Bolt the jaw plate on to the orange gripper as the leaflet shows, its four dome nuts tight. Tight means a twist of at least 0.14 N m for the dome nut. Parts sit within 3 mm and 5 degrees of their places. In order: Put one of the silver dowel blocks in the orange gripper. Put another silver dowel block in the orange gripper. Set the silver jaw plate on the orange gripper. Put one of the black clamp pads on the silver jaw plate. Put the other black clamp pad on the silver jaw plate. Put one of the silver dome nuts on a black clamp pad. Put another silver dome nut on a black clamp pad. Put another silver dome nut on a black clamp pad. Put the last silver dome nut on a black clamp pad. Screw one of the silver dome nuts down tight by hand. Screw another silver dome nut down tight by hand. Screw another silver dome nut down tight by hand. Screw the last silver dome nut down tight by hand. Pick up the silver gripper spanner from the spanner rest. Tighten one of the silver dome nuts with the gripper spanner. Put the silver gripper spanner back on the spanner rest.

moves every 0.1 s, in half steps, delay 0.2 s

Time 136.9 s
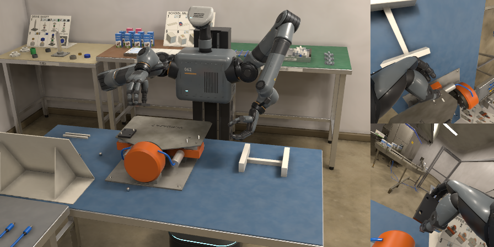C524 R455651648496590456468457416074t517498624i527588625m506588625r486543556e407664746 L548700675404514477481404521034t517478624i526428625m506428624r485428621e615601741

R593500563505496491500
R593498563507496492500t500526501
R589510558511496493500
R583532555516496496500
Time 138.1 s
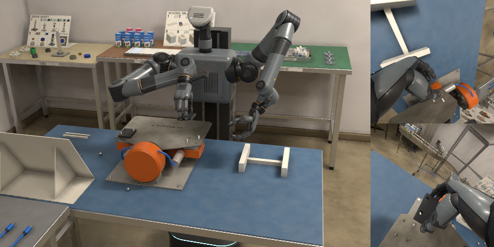C524 R500683678504599485472486405074t516498624i527588625m506588624r486543556e422672730 L548701675404514477481404521034t517478624i526428625m506428624r485428621e615601742

R518568513516498505500
R511544509
R504524505503500502500
R502508501502500501500
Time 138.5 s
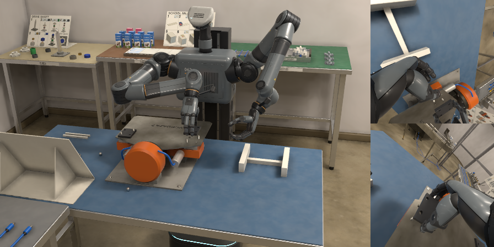C524 R505700681500600498473498404074t517497624i527588625m506588624r486543556e425674728 L548701675404514477481404521034t517478624i526428625m506428624r485428621e614601742

hold
hold
hold
hold
R499506502498498499500
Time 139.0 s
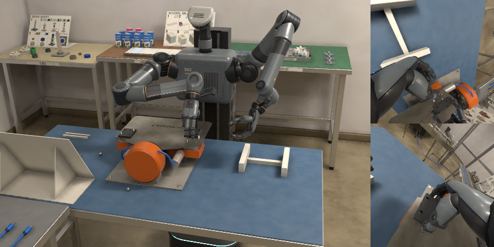C524 R505702681499600499473499404074t517497624i527588625m506588624r486543556e425675728 L548700675404514477481404521034t517478624i526428625m506428624r485428621e614601742

R499514502
R498516503498498496500
R496514502
R499512502
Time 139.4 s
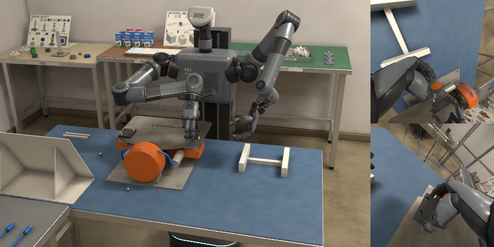C524 R505704681500600498474498403074t517497624i527588625m506588624r486543556e425676728 L548700675404514477481404521034t517478624i526428625m506428624r485428621e614601742

R500508500
R500508500
R500508500
R502506501
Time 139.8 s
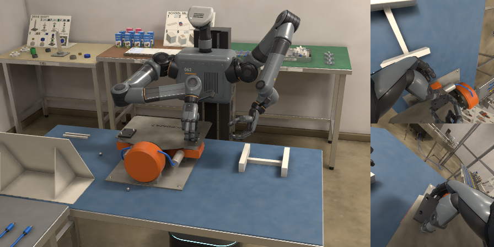C524 R505706681501600497475497403074t517497624i527588625m506588624r486543556e424677730 L548700675404514477481404521034t517478624i526428625m506428624r485428621e614601742

hold
hold
hold
R500504500
R500508500
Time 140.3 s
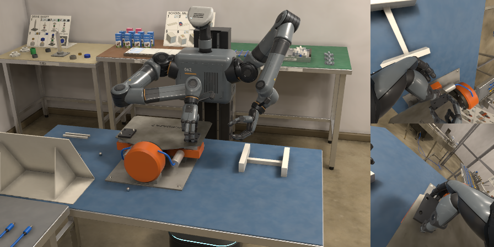C524 R505707681501600497474498403074t517497624i527588625m506588624r486543556e424678730 L548700675404514477481404521034t517478624i526428625m506428624r485428621e614601742

R500508500
R500506500
R500508500
R500508500
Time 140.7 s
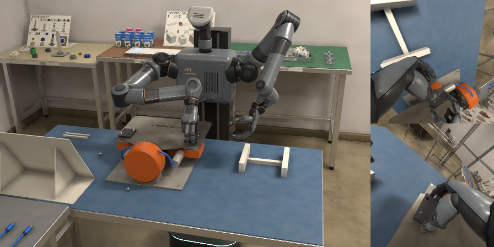C524 R505709681501600497475498403074t517497624i527588625m506588624r486543556e423678730 L548700675404514477481404521034t517478624i526428625m506428624r485428621e614601742

hold
hold
hold
R500504500
R500506500
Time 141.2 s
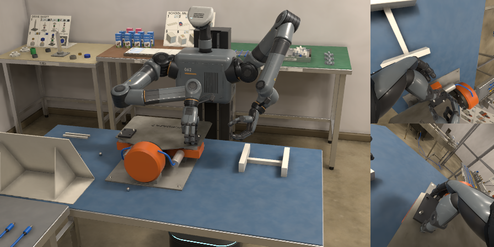C524 R505710681501600497474498403074t517497624i527588625m506588624r486543556e423679731 L548700675404514477481404521034t517478624i526428625m506428624r485428621e614601742

hold
R500506500
hold
hold
hold
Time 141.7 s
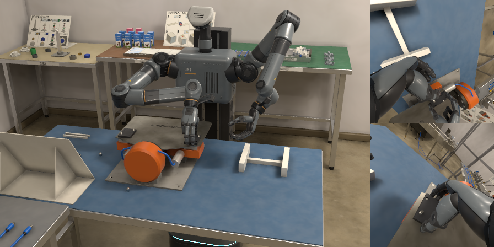C524 R505710681501600497474498403075t516497624i527588625m506588624r486543556e423679731 L548700675404514477481404521034t517478624i526428625m506428624r485428621e615601742

Rt500513501i500494500m500494499
Rt500501500i500500501m500499500
Rt500499500i500501500m500501500
R500504500t500499500i500502500m500502500
Rt500499501i500502500m500502501
Rt500498501i500503500m500503501
Rt501493499i501511500m500514501r500499504
Rt501493498m500516500r500499505
Rt501493497m500516499r500499505
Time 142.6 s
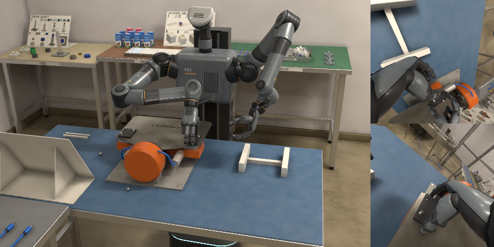C524 R505710681501600497474497403081t516493624i528591625m506590624r486543556e423679731 L548700675404514477481404521034t517478624i526428625m506428624r485428621e614601742

Rt500498500m500509499r500499505
R500492500t500502501m500503500r500499505
R500472500m500496500
R500452500t500503501m500494501e503478490
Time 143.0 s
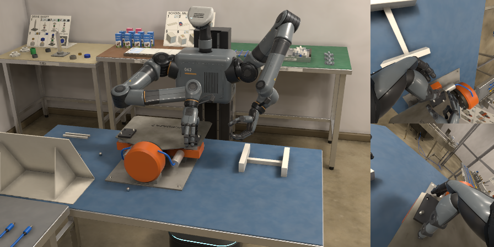C524 R505711681501600497474497403096t517486621i529602625m506608624r487541563e423679731 L548700675404514477481404521034t517478624i526428625m506428624r485428621e614601742

R500438500t500503501r500500501e503470488
R500442500
R500460500m500499500
R500478500
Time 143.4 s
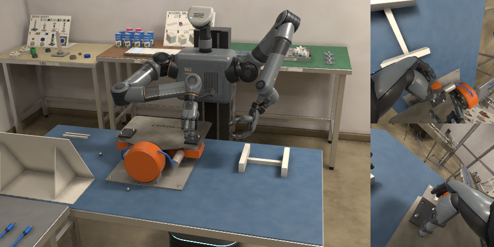C524 R505702681501600497475498403096t517490623i529602625m506603625r487541566e424675729 L548700675404514477481404521034t517478624i526428625m506428624r485428621e615601742

hold
hold
R500500500
hold
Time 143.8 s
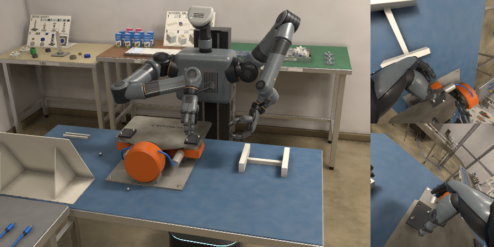C524 R505696681501600497475498403094t517491623i529602625m506602625r487541567e424673728 L548700675404514477481404521034t517478624i526428625m506428624r485428621e615601742

Rm500499500
Rt499499500i500501500m500486499
Rt499498499i500502499m500458485
Rt500497499i500503499m500447462
Rt500497499m500462455
Rm500484468
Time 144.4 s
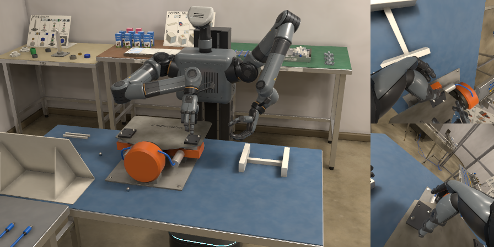C524 R505696681501600497475498403080t517489623i529602625m506570616r487541567e424673728 L548700675404514477481404521034t517478624i526428625m506428624r485428621e615601742

hold
Rm500499496
Rm500500498
hold
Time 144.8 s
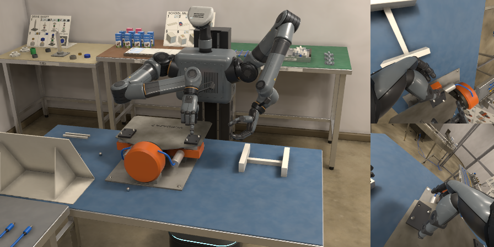C524 R505696681501600497475498403070t517487622i529604624m506544576r487541567e424673728 L548700675404514477481404521034t517478624i526428625m506428624r485428621e615601742

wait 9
R476500490496504500500t500511502i499495501
R448500478492506498500t500516501i499490501
R423500469488508497500t500516497i499490500
R405502463485510498500t500512492i499492499
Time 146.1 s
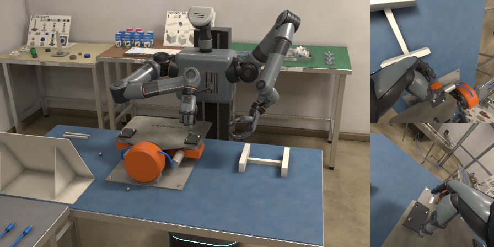C524 R502696680502600495473496404062t517493623i528600626m506544575r487541567e423673729 L549701675404514477481404521034t517478624i526428625m506428624r485428621e615601742

R398502459482512499500t500512485i499492493
R400502460482512499500t500511488i499489487e445490572
R399502462481512500500t500510492i499489485e453486570
R398502464482512503500t500510497i499490490e458488568
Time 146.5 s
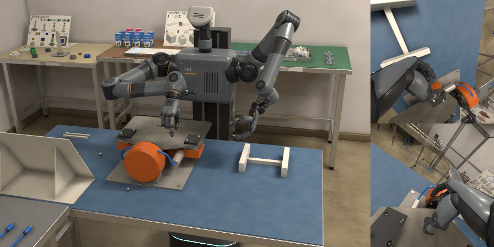C524 R481696672502599484466485407036t517513612i527586622m506544575r487541567e411673742 L548700675404514477481404521034t517478624i526428625m506428624r485428621e615601742

R395502464484512504500t500506499i499490496e467488562
R395502464486512503500t500504500
R396502467490512505500i499495500
R397502470491514506500i499497500
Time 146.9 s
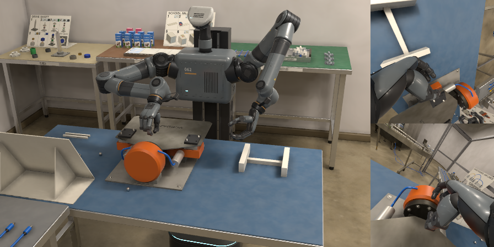C524 R459696663498596472458474413018t517523607i526572609m506544575r487541567e402670757 L548700675404514477481404521034t517478624i526428625m506428624r485428621e615601742

R397502473492514505500
R395506476495514504500t500499500e488482535
R392512481498514503500t501501499i500497499m500500499r500500499e490482532
R392518486498514503500t500501500i500499500m500500501r500499500e492486528
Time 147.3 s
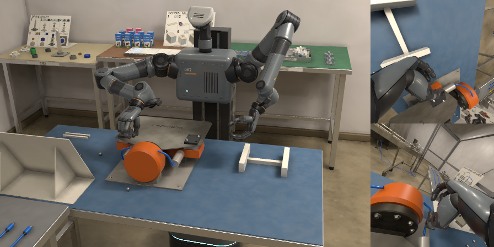C524 R436696657492594467451467419015t517524608i526568609m506544575r487541567e398668766 L548700675404514477481404521034t517478624i526428625m506428624r485428621e614601742

R396528491498514503500i500498500m500500499
R398532494498514503500i500501500m500500501r500500501
R397536500499514502500t500501500i500501500
R396536505499514502500
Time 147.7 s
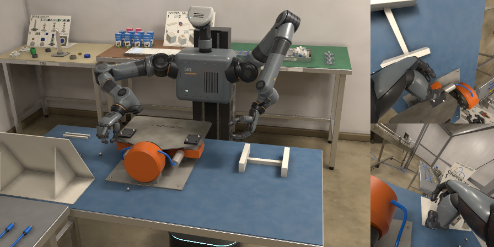C524 R414701655486593467444465425013t517525608i526566609m506544575r487540567e397665772 L548700675404514477481404521034t517478624i526428625m506428624r485428621e615601742

R399538511498514503500
R399538516498514503500e497498520
R400538521501516503500m500500499e497494520
R402538527502516501500
